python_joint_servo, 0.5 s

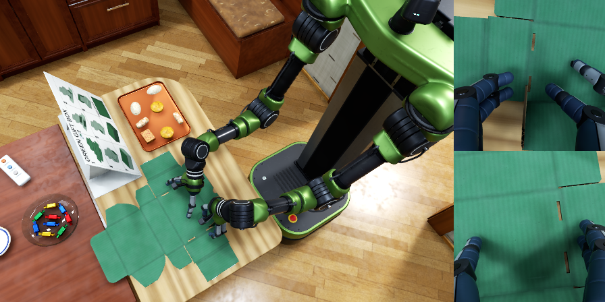R joints -8 20 89 34 -80 91, 678 -87 29, 46 -4 -89, -1 -100 4, 126, tips 0 -75 146, 12 74 147, -12 73 147. L joints -10 23 94 36 -92 104, 640 69 66, 29 1 -96, 2 -100 0, 42, tips 0 30 145, 12 -29 146, -12 -29 147. Torso joints 497. Base. Camera 846 356 1319, -29 -36 -88, -85 53 7
right.servo_j([-0.145, 0.356, 1.556, 0.596, -1.388, 1.597])
right.gripper.move(0.126)
right.move_thumb(0.000, -0.075, 0.146)
right.move_index(0.012, 0.074, 0.147)
right.move_middle(-0.012, 0.073, 0.147)
left.servo_j([-0.167, 0.397, 1.642, 0.630, -1.602, 1.816])
left.gripper.move(0.042)
left.move_thumb(0.000, 0.030, 0.145)
left.move_index(0.012, -0.029, 0.146)
left.move_middle(-0.012, -0.029, 0.147)
torso.move(0.497)
base.move(0.000, 0.000, 0.000)

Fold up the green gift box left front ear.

right.servo_j([-0.156, 0.356, 1.510, 0.558, -1.371, 1.587])
right.gripper.move(0.116)
right.move_thumb(0.000, -0.058, 0.151)
right.move_middle(-0.012, 0.060, 0.152)
left.servo_j([-0.196, 0.377, 1.780, 0.544, -1.580, 1.808])
left.gripper.move(0.064)
left.move_thumb(0.000, 0.045, 0.145)
left.move_index(0.012, -0.043, 0.146)
left.move_middle(-0.012, -0.043, 0.147)
torso.move(0.496)
